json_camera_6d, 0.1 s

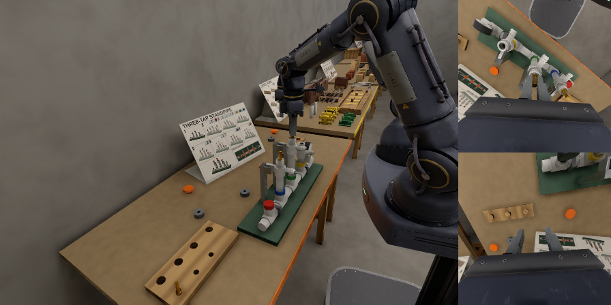R 271 -193 1188, 9 89 45, -60 41 -69, 44. L 228 -75 868, 10 89 45, -6 46 -89, 9. Base. Camera 628, -9 -89 -45
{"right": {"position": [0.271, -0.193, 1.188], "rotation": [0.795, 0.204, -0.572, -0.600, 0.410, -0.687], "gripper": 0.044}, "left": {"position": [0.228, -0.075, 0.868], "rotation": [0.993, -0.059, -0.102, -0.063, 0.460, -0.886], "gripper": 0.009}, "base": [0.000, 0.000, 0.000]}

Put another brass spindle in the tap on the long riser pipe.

{"right": {"position": [0.271, -0.193, 1.188], "rotation": [0.795, 0.204, -0.572, -0.599, 0.411, -0.687], "gripper": 0.044}, "left": {"position": [0.229, -0.069, 0.870], "rotation": [0.993, -0.059, -0.102, -0.063, 0.460, -0.886], "gripper": 0.000}, "base": [0.000, 0.000, 0.000]}
